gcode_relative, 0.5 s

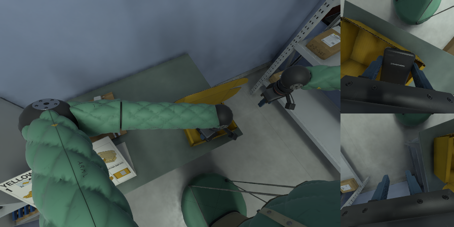R 432 -372 951, 0 0 -100, 13 99 0, 40. L 437 -53 923, 0 0 -100, -17 98 0, 67. Base. Camera 323 188 1655, 36 -15 -92, -46 -89 -3

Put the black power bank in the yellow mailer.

T2 G91 G1 X5.0 Y-70.4 Z-9.5 A0.4 B0.4 C-13.7 S57.5
